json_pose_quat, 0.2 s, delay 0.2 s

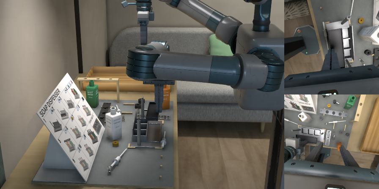R 520 -203 1187, 0 0 -100, 0 -100 0, 70. L 445 -1 971, -1 1 -100, 100 -4 -1, 2. Base. Camera 406 1586 1661, 6 -93 -37, -100 -7 -1
{"right": {"position": [0.520, -0.203, 1.187], "rotation": [0.001, -1.000, 0.001, 0.000], "gripper": 0.070}, "left": {"position": [0.445, -0.001, 0.971], "rotation": [0.005, -0.721, -0.693, -0.001], "gripper": 0.002}, "base": [0.000, 0.000, 0.000]}

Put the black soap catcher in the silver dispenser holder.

{"right": {"position": [0.520, -0.202, 1.187]}, "left": {"position": [0.443, -0.003, 0.919], "rotation": [0.002, -0.708, -0.706, 0.001], "gripper": 0.000}}
